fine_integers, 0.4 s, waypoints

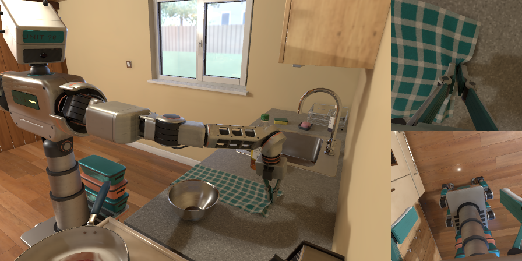R 419 18 1143, 0 0 -100, 0 -100 0, 144. L -256 948 933, -20 8 -98, 0 100 8, 6. Camera 565 1110 1499, -79 -50 -35, -54 84 1
41906,1810,114280,31412,-13,-13,14387,-25558,94818,93299,92,-29359,-1227,575

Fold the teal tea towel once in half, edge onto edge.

41843,1747,114298,31418,-22,-28,14398,-25569,97220,93715,582,-28888,-5256,106
